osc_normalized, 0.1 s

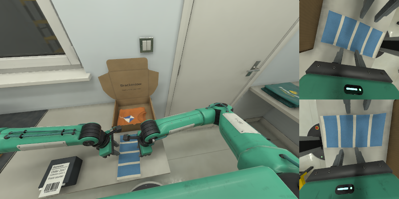R 350 10 61, 0 27 -96, 99 14 3, 36. L 374 134 64, 1 -30 -96, -99 -15 3, 36. Base. Camera 137 -11 646, 72 -11 -69, -15 -99 0

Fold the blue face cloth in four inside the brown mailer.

[0.012, 0.006, -0.016, 0.001, 0.007, -0.026, 0.34, -0.007, -0.007, -0.019, 0.006, 0.000, -0.024, 0.34, 0.000, 0.000, 0.000]
